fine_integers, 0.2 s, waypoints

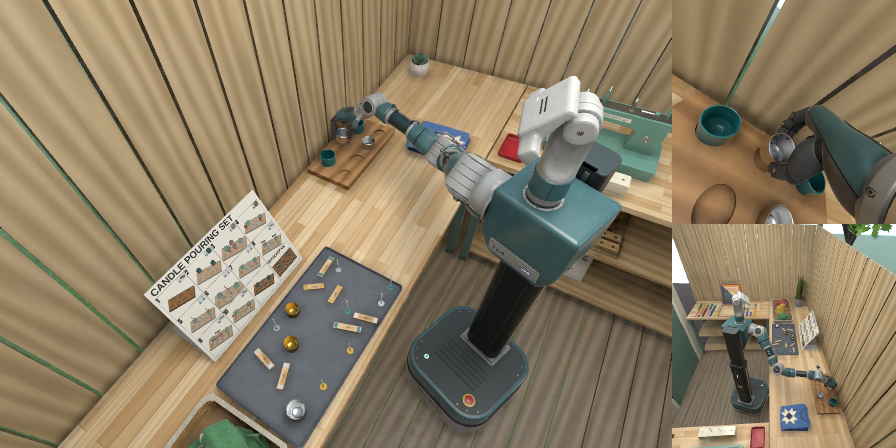R -55 -832 96, 4 -16 -99, 32 -93 16, 45, tips 15 16 124, 24 76 126, 6 76 126, -10 43 56, -22 42 50. Base. Camera 707 204 1187, -34 -51 -79, -78 62 -6
-5489,-83178,9631,29389,4878,242,4550,1549,1566,12432,2387,7609,12560,625,7623,12557,-1026,4316,5570,-2203,4202,5050,0,0,0

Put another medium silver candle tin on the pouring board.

-6359,-83818,7665,29351,4854,167,3160,1567,2448,12338,2320,7237,12492,619,7176,12461,-968,4198,5609,-2148,4159,5067,-63,-32,-4
